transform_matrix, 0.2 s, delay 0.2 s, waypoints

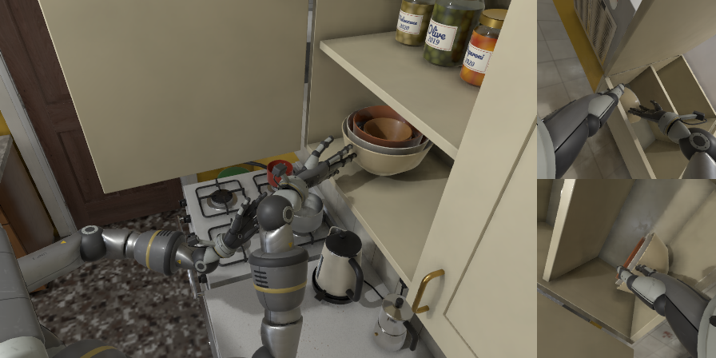R 645 -346 689, 84 51 17, 53 -85 -4, 43, tips 57 74 72, 29 122 78, 5 136 74, -19 123 80, -41 104 69. L 525 -271 521, -20 -78 59, -95 1 -31, 25, tips 47 -87 62, 23 -120 82, 4 -129 85, -15 -121 82, -34 -103 72. Camera -68 -594 1192, 70 35 -62, 44 -90 0
right matrix: -0.126 0.527 0.841 0.645 -0.126 -0.849 0.513 -0.346 0.984 -0.041 0.174 0.689; gripper: 0.043; thumb: 0.057 0.074 0.072; index: 0.029 0.122 0.078; middle: 0.005 0.136 0.074; ring: -0.019 0.123 0.080; little: -0.041 0.104 0.069
left matrix: -0.234 -0.951 -0.201 0.525 0.627 0.011 -0.779 -0.271 0.743 -0.309 0.594 0.521; gripper: 0.025; thumb: 0.047 -0.087 0.062; index: 0.023 -0.120 0.082; middle: 0.004 -0.129 0.085; ring: -0.015 -0.121 0.082; little: -0.034 -0.103 0.072

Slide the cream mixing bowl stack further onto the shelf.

right matrix: -0.126 0.531 0.838 0.619 -0.125 -0.847 0.517 -0.326 0.984 -0.040 0.173 0.689; gripper: 0.041; thumb: 0.057 0.073 0.072; index: 0.029 0.123 0.078; middle: 0.005 0.132 0.082; ring: -0.019 0.124 0.079; little: -0.042 0.104 0.069
left matrix: -0.230 -0.951 -0.209 0.525 0.625 0.020 -0.780 -0.270 0.746 -0.310 0.590 0.522; gripper: 0.024; index: 0.022 -0.120 0.081; middle: 0.004 -0.128 0.086; little: -0.034 -0.104 0.072
